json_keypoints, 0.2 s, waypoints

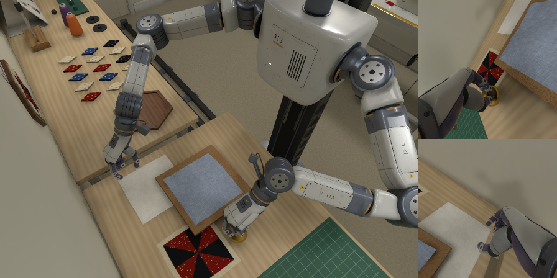R 672 -153 57, -4 24 -97, 100 2 -4, 30, tips 15 16 124, 15 78 125, 6 44 75, -10 40 66, -21 39 60. L 539 221 60, 11 23 -97, -93 37 -2, 0, tips 16 -37 123, 22 -45 122, 5 -59 126, -11 -43 56, -22 -42 51. Base. Camera 776 359 859, -39 -44 -81, -75 67 0
{"right": {"points": [677.4, -182.3, 173.1, 647.4, -153.5, 57.8, 697.2, -152.4, 55.9], "thumb": [15.2, 16.1, 124.0], "index": [15.0, 78.1, 125.3], "middle": [6.3, 43.7, 74.6], "ring": [-10.1, 40.3, 66.2], "little": [-21.4, 39.1, 59.9]}, "left": {"points": [525.9, 192.5, 175.7, 530.1, 224.4, 59.6, 548.9, 216.9, 60.0], "thumb": [15.5, -36.7, 123.1], "index": [22.4, -44.6, 122.2], "middle": [5.3, -59.2, 125.7], "ring": [-10.5, -43.2, 55.6], "little": [-22.1, -41.9, 50.6]}, "base": [0.0, 0.0, 0.000]}

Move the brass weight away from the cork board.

{"right": {"points": [677.1, -182.3, 173.5, 647.1, -153.5, 58.2, 697.0, -152.4, 56.3], "thumb": [15.2, 15.4, 123.8], "index": [15.1, 77.9, 125.3], "middle": [5.5, 43.7, 74.7], "ring": [-10.2, 39.7, 65.6], "little": [-20.4, 39.1, 59.4]}, "left": {"points": [508.3, 199.9, 170.6, 512.3, 234.1, 55.2, 531.0, 227.1, 55.5], "thumb": [11.6, -57.2, 114.1], "index": [20.6, -39.4, 119.4], "middle": [4.9, -39.7, 114.3], "ring": [-10.3, -42.7, 55.6], "little": [-21.5, -41.4, 51.0]}}
